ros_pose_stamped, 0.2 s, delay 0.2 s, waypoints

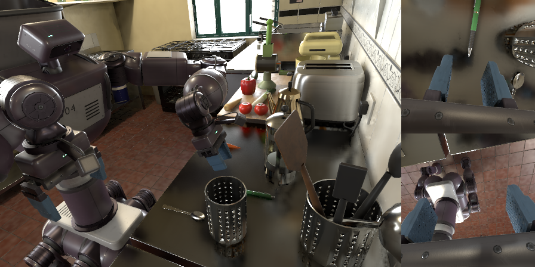R 467 -251 218, 0 0 -100, 0 -100 0, 94. L 631 60 98, 41 1 -91, 2 -100 0, 40. Camera 830 -431 493, -40 77 -49, 91 41 -10
right_pose: {position: {x: 0.4667, y: -0.2506, z: 0.2182}, orientation: {x: 1.000, y: 0.000, z: 0.000, w: 0.000}}
right_gripper: {position: 0.0940}
left_pose: {position: {x: 0.6311, y: 0.0599, z: 0.0977}, orientation: {x: -0.977, y: -0.011, z: -0.211, w: 0.003}}
left_gripper: {position: 0.0405}

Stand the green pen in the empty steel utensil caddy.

right_pose: {position: {x: 0.4668, y: -0.2506, z: 0.2181}, orientation: {x: 1.000, y: 0.000, z: 0.000, w: 0.000}}
left_pose: {position: {x: 0.6417, y: 0.0559, z: 0.0697}, orientation: {x: -0.967, y: -0.011, z: -0.255, w: 0.003}}
